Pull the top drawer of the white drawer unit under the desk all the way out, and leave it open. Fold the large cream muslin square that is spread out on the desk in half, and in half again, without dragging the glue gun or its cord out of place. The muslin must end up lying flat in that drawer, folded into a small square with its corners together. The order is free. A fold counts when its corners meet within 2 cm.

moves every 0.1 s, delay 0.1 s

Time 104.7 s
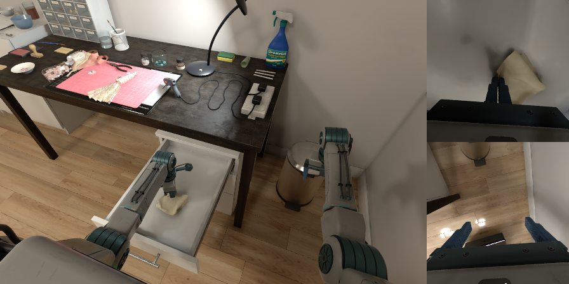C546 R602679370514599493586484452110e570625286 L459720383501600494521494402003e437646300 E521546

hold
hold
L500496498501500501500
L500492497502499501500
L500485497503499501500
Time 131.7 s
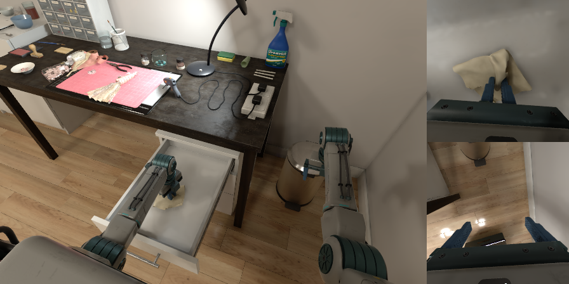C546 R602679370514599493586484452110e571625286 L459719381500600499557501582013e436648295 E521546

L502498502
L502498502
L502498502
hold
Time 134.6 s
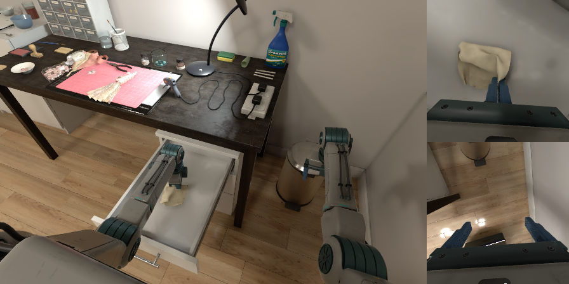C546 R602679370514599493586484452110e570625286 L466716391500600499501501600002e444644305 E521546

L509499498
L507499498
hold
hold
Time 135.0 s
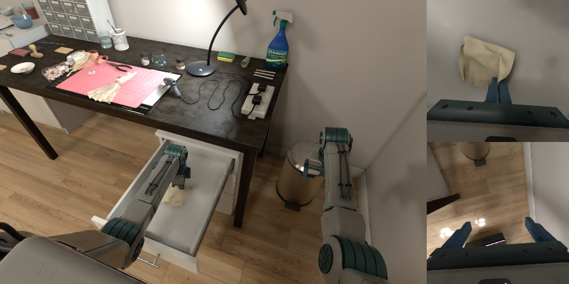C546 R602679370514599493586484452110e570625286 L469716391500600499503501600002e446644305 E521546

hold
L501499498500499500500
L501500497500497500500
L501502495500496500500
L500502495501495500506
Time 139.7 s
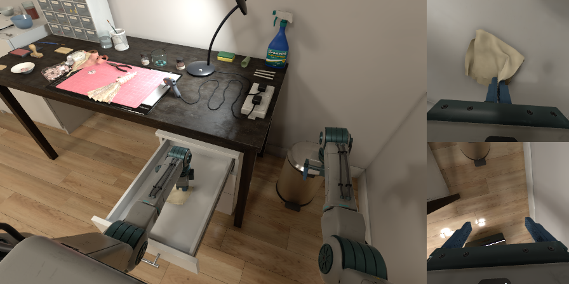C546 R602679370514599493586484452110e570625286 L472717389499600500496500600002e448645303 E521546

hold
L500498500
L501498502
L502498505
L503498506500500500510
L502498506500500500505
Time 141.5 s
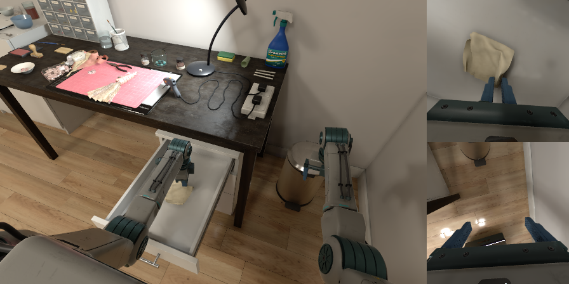C546 R602679370514599493586484452110e570625286 L472710392499600500505500600014e448644306 E521546

L499496496500516500500
hold
hold
L500498499500501500500
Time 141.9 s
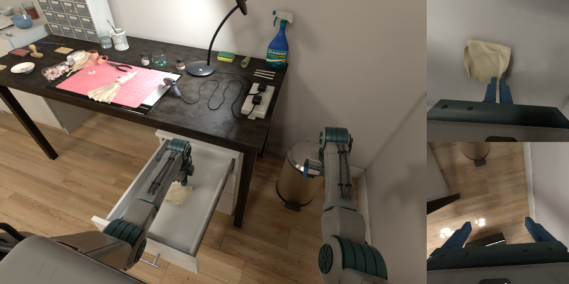C546 R602679370514599493586484452110e570625286 L472709391499600500524500597006e447644304 E521546

hold
hold
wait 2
L500503502500502500494
L501507505500503500500
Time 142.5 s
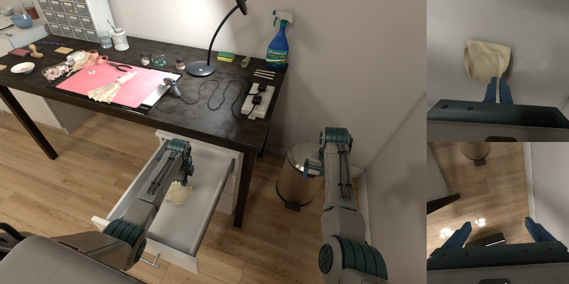C546 R602679370514599493586484452110e570625286 L472709391499600500525500597006e447644304 E521546

L502511507500503500500
L502512507
L502512505
L501512503
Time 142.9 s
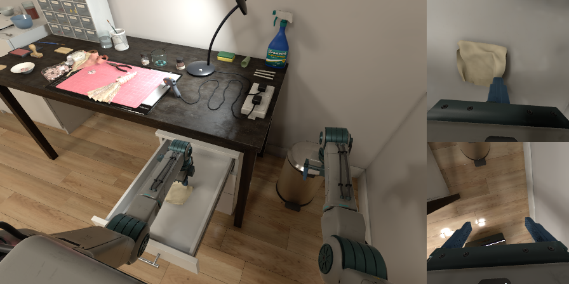C546 R602679370514599493586484452110e570625286 L472714393499600499528501596000e449643307 E521546

L501511501
L500510500
L501507500
L500504500
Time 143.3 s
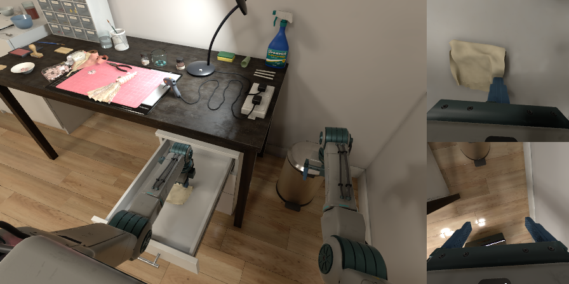C546 R602679370514599493586484452110e570625286 L472718394499600499528501596000e450642309 E521546

L500500499
L499496499
L498490499
L495485499
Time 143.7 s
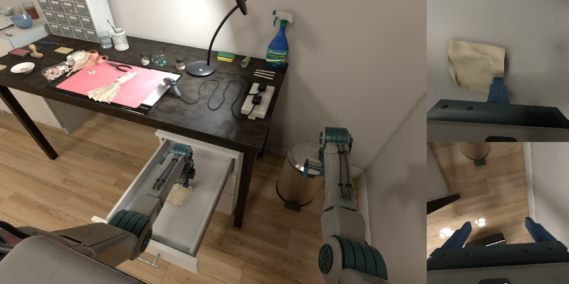C546 R602679370514599493586484452110e570625286 L472719394499600500528501596000e450642309 E521546

L488484499
L482487500
L482494501
L487501502
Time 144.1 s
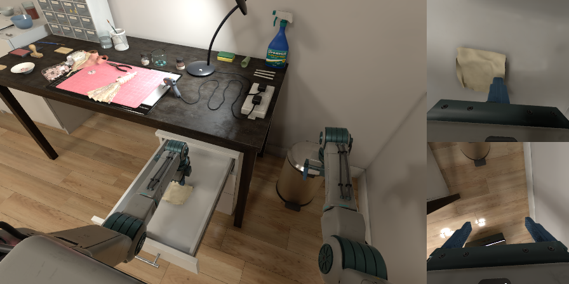C546 R602679370514599493586484452110e570625286 L469714394499600500528501596000e447642308 E521546

L493507503
L497510503
L500510502
L501509500
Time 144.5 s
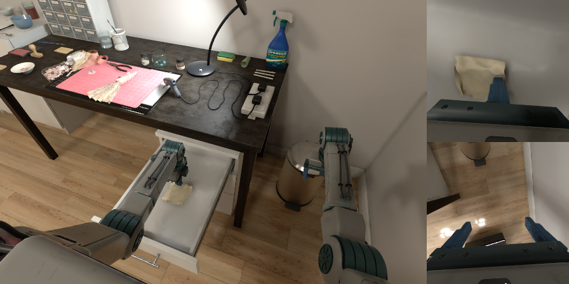C546 R602679370514599493586484452110e570625286 L465717395499600499528501596000e445642309 E521546

L501505499
hold
L499496499
L498491499
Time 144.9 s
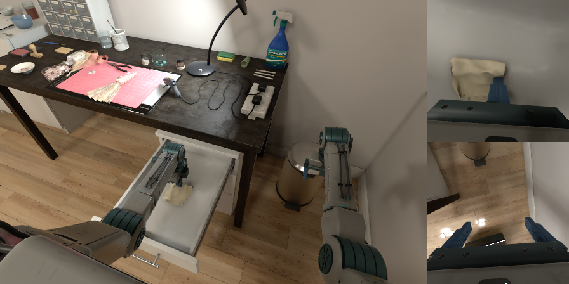C546 R602679370514599493586484452110e570625286 L465719396499600500528501596000e446641310 E521546

L494486500
L489484500
L484487500
L481491501
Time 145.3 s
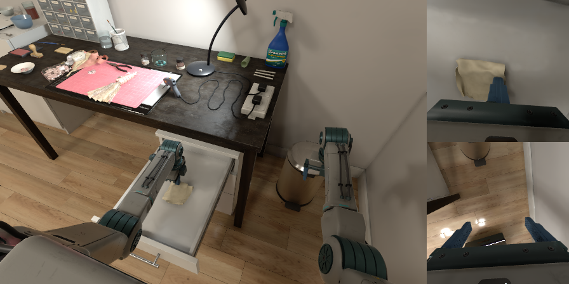C546 R602679370514599493586484452110e570625286 L463715396499600500528500596000e444642309 E521546

L485499501
L492506501
L498511500
L500510501
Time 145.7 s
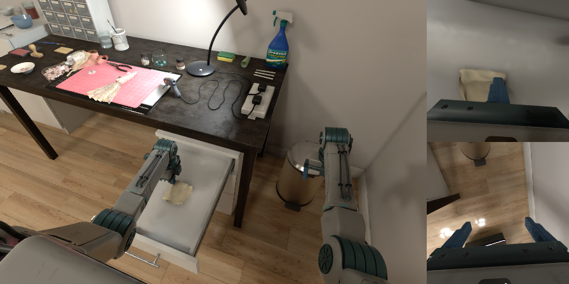C546 R602679370514599493586484452110e571625286 L458716396499600499528501596000e440641309 E521546

L500509500
L500506500
hold
L500498499
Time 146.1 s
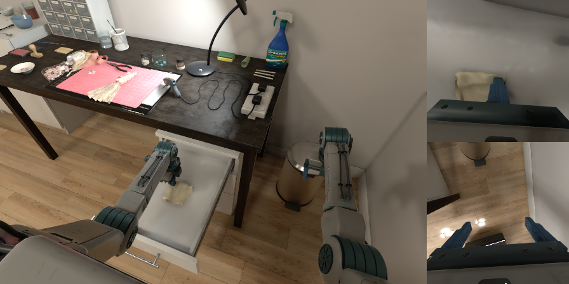C546 R602679370514599493586484452110e570625286 L458719397499600500528501596000e441641311 E521546

L501491498
L501484497500500500511
L503479492
L505476487500500500520
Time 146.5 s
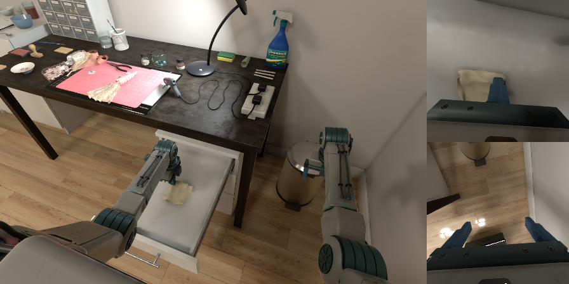C546 R602679370514599493586484452110e570625286 L458716396499600500528501596000e441641310 E521546

L506478484
L506481484
L505487489
hold
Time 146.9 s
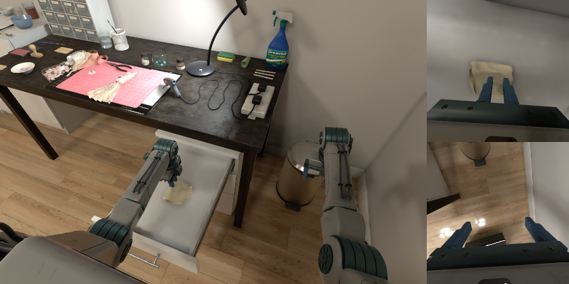C546 R602679370514599493586484452110e570625286 L460709391499600500528500596020e438644304 E521546

hold
L500499499
hold
L501499499500500500505
L505500498500497500500
L511502497500493500513
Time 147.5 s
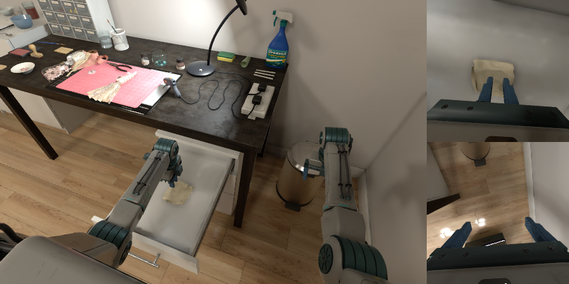C546 R602679370514599493586484452110e570625286 L461708390499600499528501596020e438644303 E521546

L518505496500488500500
L522506494501484500509
L525507494501483500500
L525508493500483500503
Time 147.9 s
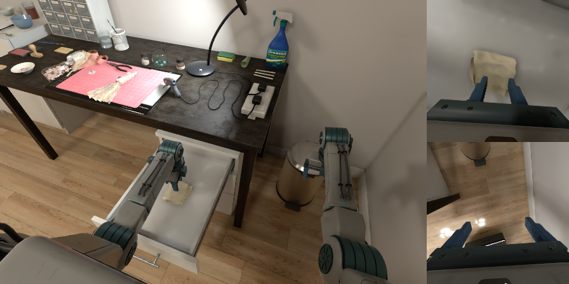C546 R602679370514599493586484452110e570625286 L466710389500600499516501599042e442645303 E521546

L520509495500486500500
L515509496500490500500
L508508498
L504507499500498500500
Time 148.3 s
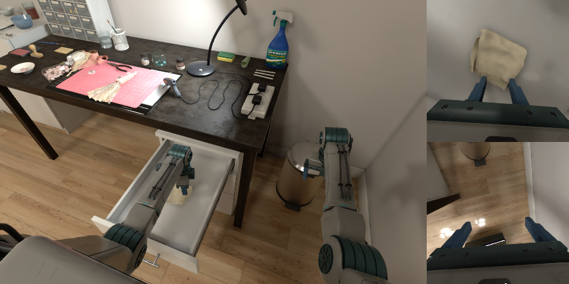C546 R602679370514599493586484452110e570625286 L473714387500600499498501600045e448646302 E521546

hold
hold
hold
L499501499
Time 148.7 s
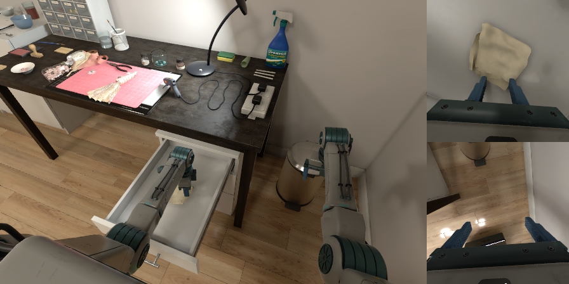C546 R602679370514599493586484452110e570625286 L474716387500600499496501600045e449646302 E521546

L499504499
L500506500500501500500
L500506500
L500506500
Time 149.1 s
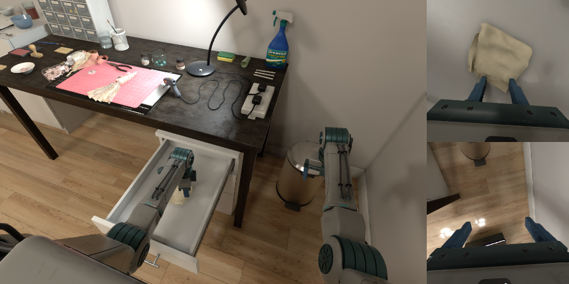C546 R602679370514599493586484452110e570625286 L474718387500600499496501600045e449645302 E521546

L500504499
L500502499
hold
hold
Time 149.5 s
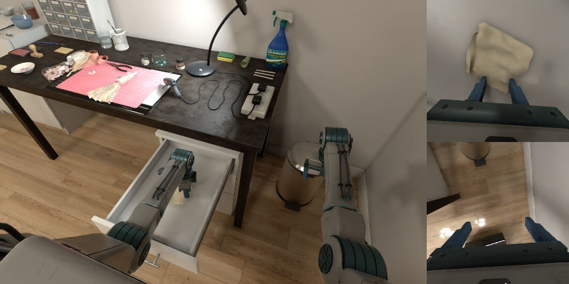C546 R602679370514599493586484452110e570625286 L474720388500600499497501600045e450645303 E521546

hold
hold
L500500499500500500503
hold
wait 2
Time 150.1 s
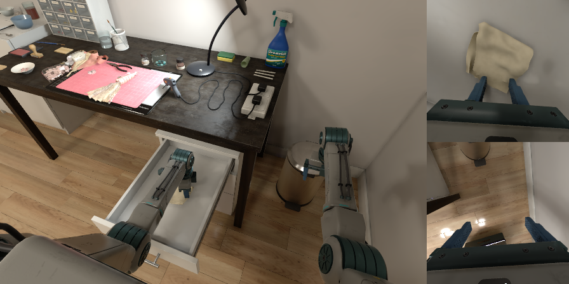C546 R602679370514599493586484452110e570625286 L474720388500600500497500600045e450645303 E521546

L500500499500500500497
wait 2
L500500499500500500509
L500500499500500500510
L500500498500501500504
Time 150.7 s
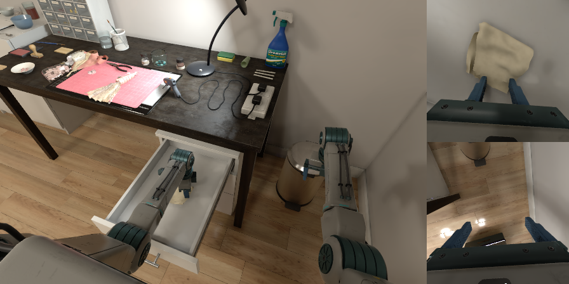C546 R602679370514599493586484452110e570625286 L474720388499600500497500600045e450645303 E521546

L499500498500502500500
L499500498500503500500
L499500497500503500497
L499500497500503500500
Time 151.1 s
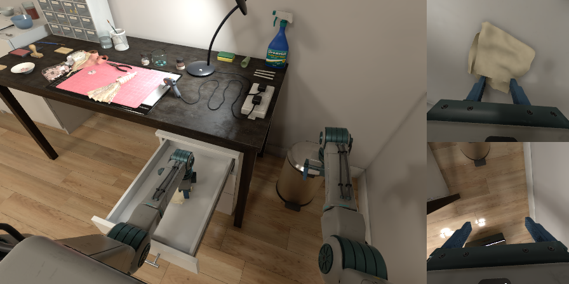C546 R602679370514599493586484452110e570625286 L474720388499600500499500600049e450645302 E521546

L499500497499503500507
L499500497499503499500
L500500498500502499503
L499500497500502500500
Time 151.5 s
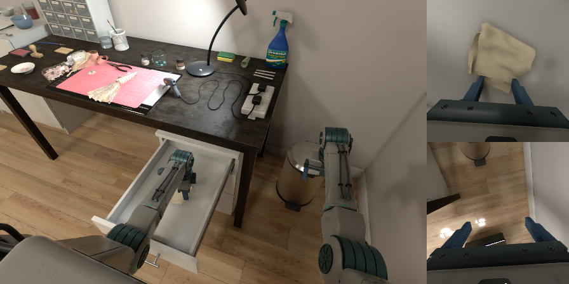C546 R602679370514599493586484452110e570625286 L474720387499600500503500600056e449646302 E521546

L499500497500502500500
L499500497499502500500
L500500497499502500505
L500500497500502500500
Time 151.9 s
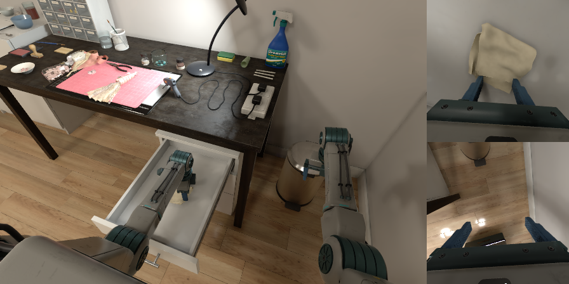C546 R602679370514599493586484452110e570625286 L474720386500600500505500600059e449646301 E521546

L500500498500502500500
L499500498
L499500498499501500500
hold
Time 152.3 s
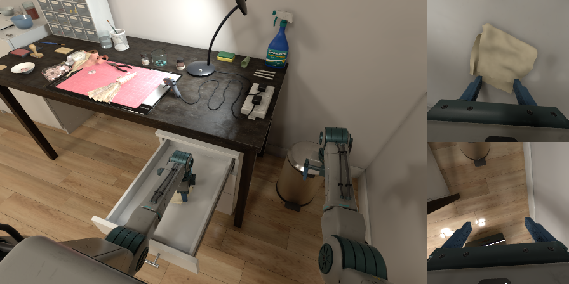C546 R602679370514599493586484452110e570625286 L474720386500600500508500600064e449646300 E521546

hold
hold
L500497499
L500493499
L499488499
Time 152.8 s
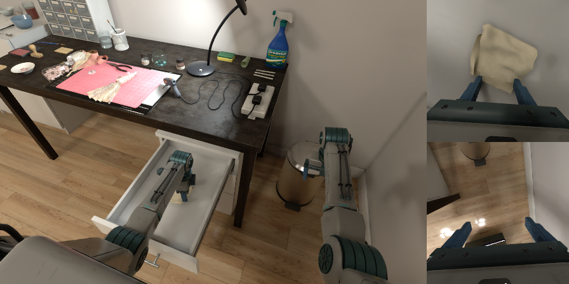C546 R602679370514599493586484452110e570625286 L473719386500600500508500600064e449646300 E521546

L498484499500499500490
L493480499500497500479
L489478498500495500466
L487479498500494500500
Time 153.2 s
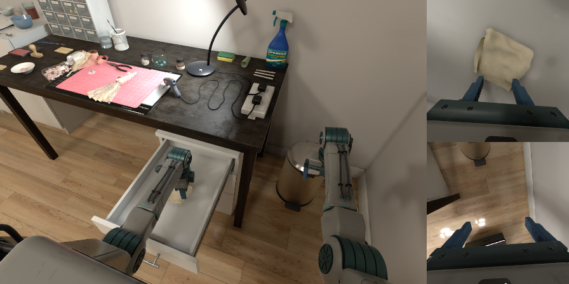C546 R602679370514599493586484452110e570625286 L472714385500600499506501600047e447647300 E521546

L488483499500494500500
L492489499
hold
hold
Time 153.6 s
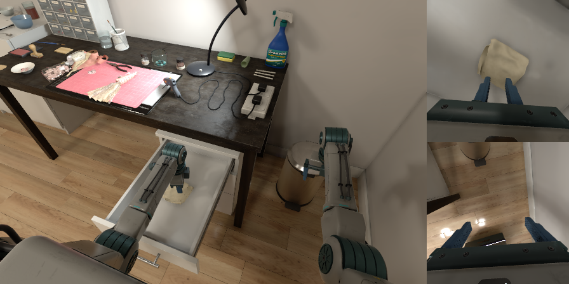C546 R602679370514599493586484452110e571625286 L468709385500600500500500600030e443647299 E521546

hold
L500499498500494500497
L500500496500488500495
L500501494500482500500
L501502494500479500497
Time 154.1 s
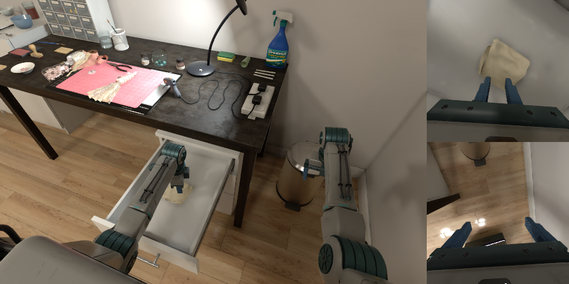C546 R602679370514599493586484452110e570625286 L468709385500600499496501600029e442647298 E521546

L501502494500478500500
L501502494501478500500
L501502493501478500500
L501502493500477500495
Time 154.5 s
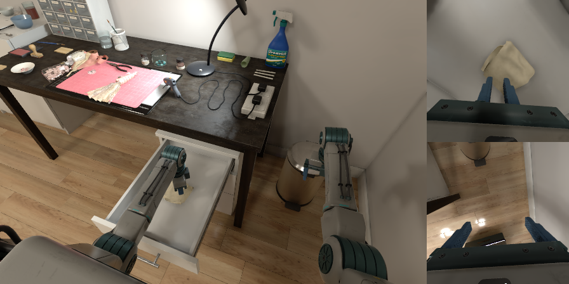C546 R602679370514599493586484452110e570625286 L468710383500600499467501594022e442648296 E521546

L501502493500477500500
L501502493500477500500
L501504494500478500500
L501506494500478500500
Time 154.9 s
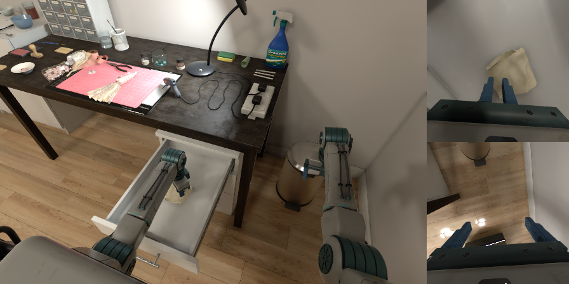C546 R602679370514599493586484452110e570625286 L468711381500600500445500583017e442649294 E521546

L501508495500478500500
L500509494500479500500
L500509495500483500500
L500510496500489500500
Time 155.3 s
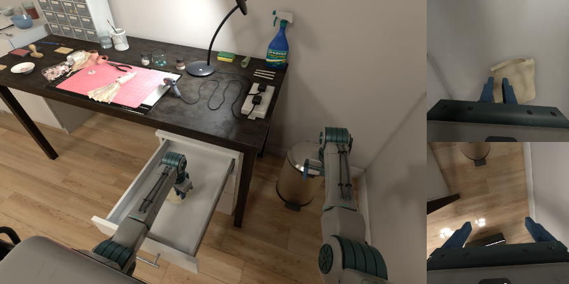C546 R602679370514599493586484452110e570625286 L469714379500600499422501562017e442649293 E521546

L500510498
L500509499500498501500
L500506500
L500504500
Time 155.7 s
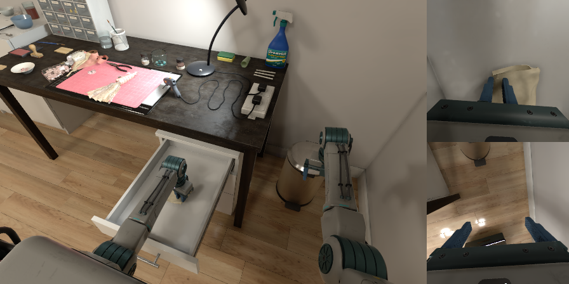C546 R602679370514599493586484452110e570625286 L469719378500600499416501554017e443649292 E521546

L500501500501500500497
L500500499500500500496
L500499499500500500509
L500499499500500500506
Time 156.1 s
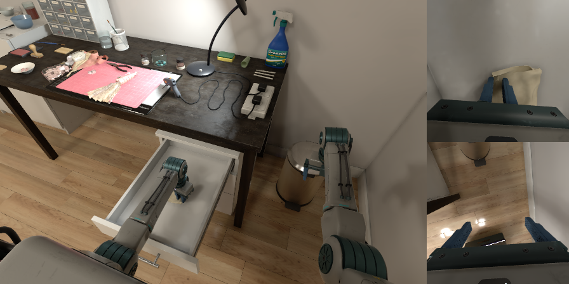C546 R602679370514599493586484452110e570625286 L469720378500600500416500554017e443649293 E521546

hold
L499499499
hold
L499499500500500500497
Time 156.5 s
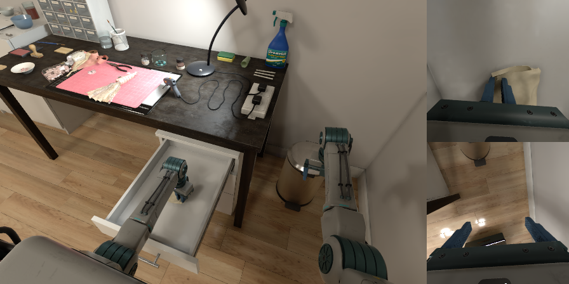C546 R602679370514599493586484452110e570625286 L469720378500600500416500554013e443649293 E521546

hold
L499499501500500500497
L498499501
L497499501500500500497
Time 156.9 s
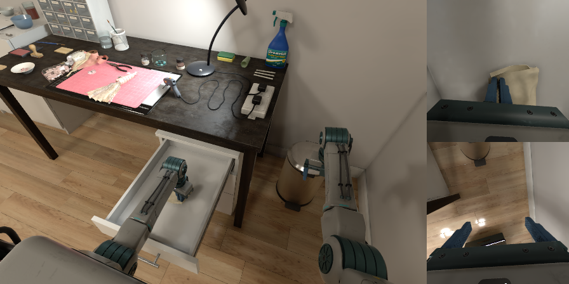C546 R602679370514599493586484452110e570625286 L468720378500600500416500554004e443649293 E521546

hold
L498499501
hold
L498499501
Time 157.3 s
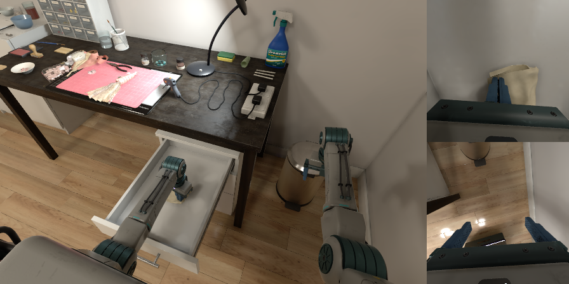C546 R602679370514599493586484452110e570625286 L467720379500600499416500554002e442649293 E521546

hold
hold
L500498499
L500497499
L500495499
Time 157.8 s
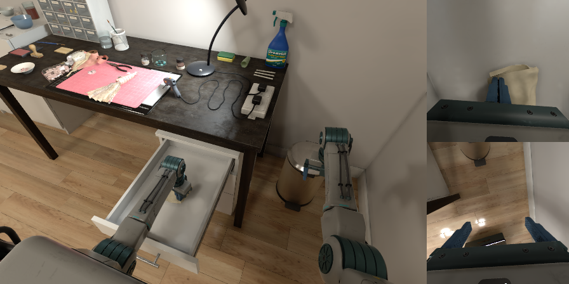C546 R602679370514599493586484452110e570625286 L467720379500600499416500554002e442649294 E521546

L501494499
hold
hold
L500498500
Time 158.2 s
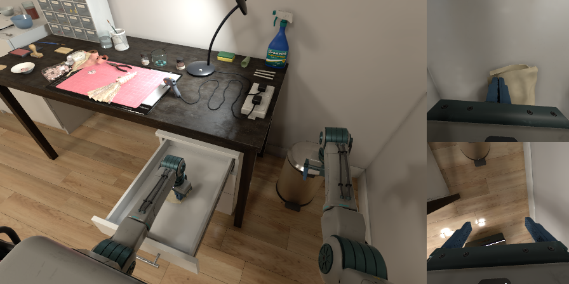C546 R602679370514599493586484452110e571625286 L467718379500600499416500554002e442649293 E521546

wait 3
L501498500
L502498501
L504498502
L505499503
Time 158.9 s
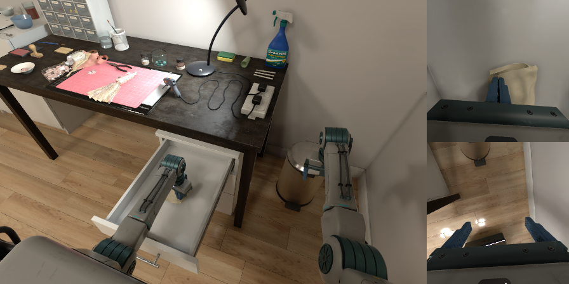C546 R602679370514599493586484452110e571625286 L467718379500600499416500554002e442649294 E521546

L505499503
L504498503
L504498502
L503498502
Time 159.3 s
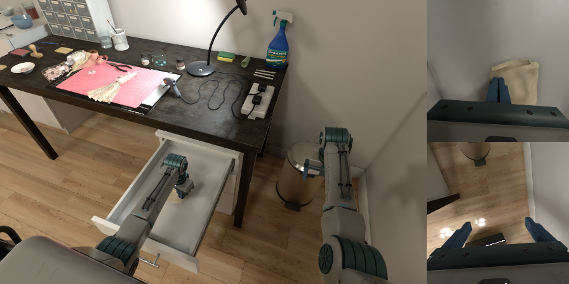C546 R602679370514599493586484452110e570625286 L469718381500600499416500554002e444648295 E521546

hold
L501499500
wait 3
L501498499500500500510
L502498498500500500508
